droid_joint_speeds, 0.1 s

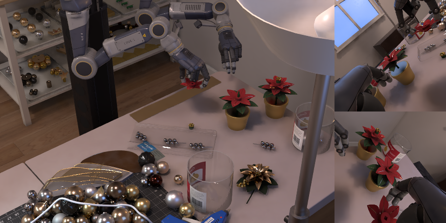R joints -7 8 -29 106 -10 -77 21, 433 -7 168, 3 1 -100, 97 26 3, 57, tips 15 7 124, 23 79 125, 6 78 125, -10 42 56, -22 42 50. L joints 13 -3 15 97 58 -74 -76, 437 203 123, 28 -25 -93, -69 61 -38, 88, tips 15 5 124, 24 -98 126, 6 -98 126, -10 -40 66, -22 -39 59. Torso joints 654. Base. Camera 1375 -1289 1234, -51 61 -60, 78 62 -3

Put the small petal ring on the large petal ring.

[-0.32, 0.64, -0.01, -0.54, -0.28, -0.30, 0.88, 0.56, 0.000, 0.000, 0.000, 0.000, 0.000, 0.000, 0.000, 0.000, 0.000, 0.000, 0.000, 0.000, 0.000, 0.000, 0.000, 0.00, 0.00, 0.00, 0.00, 0.00, 0.00, 0.00, 0.08, 0.000, 0.000, 0.000, 0.000, 0.000, 0.000, 0.000, 0.000, 0.000, 0.000, 0.000, 0.000, 0.000, 0.000, 0.000, 0.000, 0.000, 0.000, 0.00]
